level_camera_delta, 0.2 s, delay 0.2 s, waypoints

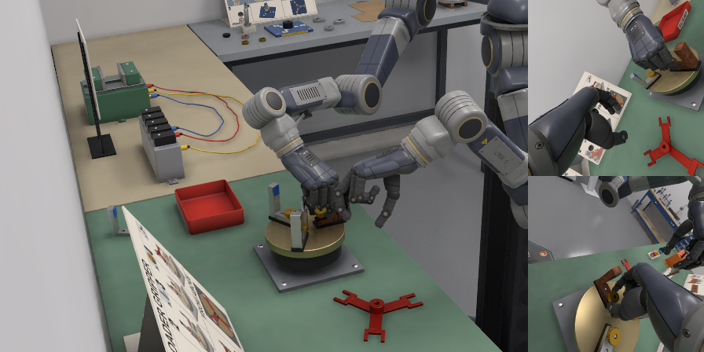R 59 713 1279, 0 100 0, 80 0 -61, 10, tips 13 29 125, 16 63 125, 7 45 70, -10 41 62, -22 41 56. L 125 631 1101, -28 93 -22, 94 23 -24, 42, tips 15 -18 125, 24 -76 125, 6 -75 125, -10 -40 66, -21 -39 59. Base. Camera 1673, -3 44 90, 100 8 0

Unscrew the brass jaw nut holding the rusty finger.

R500500500500500500498t500499499i501502499m500500500r500500500l500500500 L500500500500500500501t500500500i500500500m500499500r500500500l500499499 B500500500
